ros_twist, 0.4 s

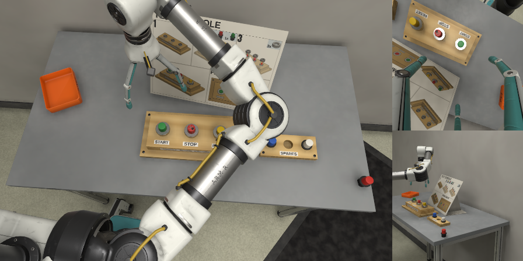R 511 -109 196, 0 0 -100, 0 100 0, 175, tips 0 -95 200, 82 48 200, -82 48 200. Base. Camera 116 -313 871, 37 7 -93, 17 -98 0

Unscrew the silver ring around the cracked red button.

twist: {linear: {x: -0.088, y: -0.156, z: -0.050}, angular: {x: -0.01, y: 0.00, z: -0.08}}
gripper: {position: 0.141}
thumb: {thumb_x: 0.000, thumb_y: 0.042, thumb_z: 0.000}
index: {index_x: -0.035, index_y: -0.023, index_z: 0.001}
middle: {middle_x: 0.035, middle_y: -0.023, middle_z: 0.001}
cmd_vel: {linear: {x: 0.000, y: 0.000}, angular: {z: 0.000}}
